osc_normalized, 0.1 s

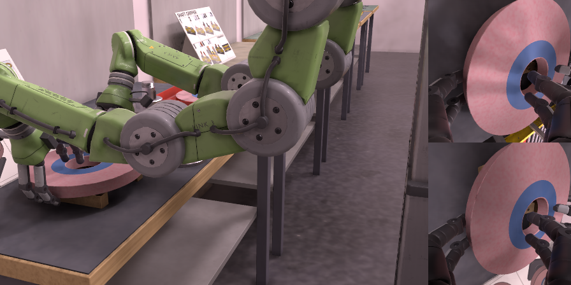R 581 -80 59, 0 53 -85, 0 85 53, 82, tips 18 -50 147, 18 48 147, -18 48 147, -18 -49 147. L 581 83 57, 0 -53 -85, 0 -85 53, 85, tips 18 48 147, 18 -53 146, -18 -53 146, -18 48 147. Base. Camera -48 818 439, 35 -88 -33, -93 -37 -2

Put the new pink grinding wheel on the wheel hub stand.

[0.000, 0.000, 0.000, 0.000, 0.000, 0.000, -0.05, 0.000, 0.000, 0.000, 0.000, 0.000, 0.000, 0.000, 0.000, 0.000, 0.000, 0.008, -0.002, 0.000, 0.000, 0.000, 0.000, 0.000, 0.000, -0.10, 0.000, 0.000, 0.000, 0.000, 0.000, 0.000, 0.000, 0.000, 0.000, 0.000, 0.000, 0.000, 0.000, 0.000, 0.000]
